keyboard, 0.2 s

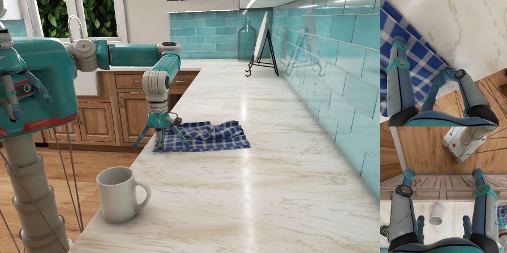R -402 168 601, 0 100 0, 81 0 58, 126, tips 0 -73 123, 72 0 123, 0 72 123, -72 0 123. L -109 388 837, 0 100 0, 2 0 -100, 0, tips 0 4 122, 86 0 117, 0 -3 122, -87 0 116. Camera 401, -1 36 93, 100 3 0

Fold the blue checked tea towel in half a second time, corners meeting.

L> a10 e3 index -4 0 3
